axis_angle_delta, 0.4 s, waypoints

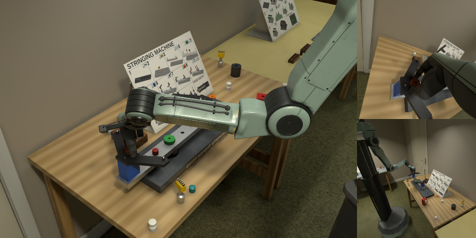R 399 468 186, 0 0 -100, 100 -2 0, 13, tips 18 34 149, 23 78 150, 8 54 83, -13 51 75. Base. Camera -418 601 895, 76 -27 -59, -33 -94 1

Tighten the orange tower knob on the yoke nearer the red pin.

position: 0.0 0.0 0.0; rotation: -0.27 0.84 -0.47 0.1; gripper: 1.9; thumb: 0.2 -0.4 -0.1; index: 0.0 0.4 -0.1; middle: 0.0 0.0 -0.1; ring: 0.0 0.0 0.0
base: 0.0 0.0 0.0
